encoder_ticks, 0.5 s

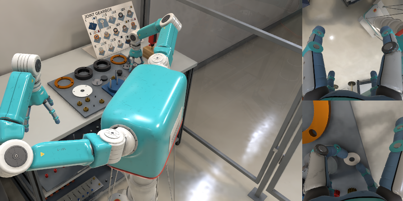R joints 83 105 -119 87 -66 54 -13, 313 -663 865, 0 0 -100, -100 3 0, 27, tips 0 -21 111, 92 0 112, 0 19 111, -90 0 113. L joints 98 76 -46 115 -54 115 -16, 321 270 1206, 0 0 -100, 0 -100 0, 126, tips 0 73 123, 73 0 123, 0 -73 123, -73 0 123. Torso joints 430. Base. Camera -265 888 1947, 21 -74 -64, -94 -33 6
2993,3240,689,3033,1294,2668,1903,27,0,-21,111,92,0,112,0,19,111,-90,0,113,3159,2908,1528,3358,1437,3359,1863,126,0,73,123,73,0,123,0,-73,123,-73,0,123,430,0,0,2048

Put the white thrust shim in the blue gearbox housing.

3042,3296,742,3062,1246,2767,1924,12,0,-17,109,82,0,119,0,12,108,-85,0,116,3159,2909,1528,3358,1438,3359,1863,126,0,73,123,73,0,123,0,-73,123,-73,0,123,430,0,0,2048
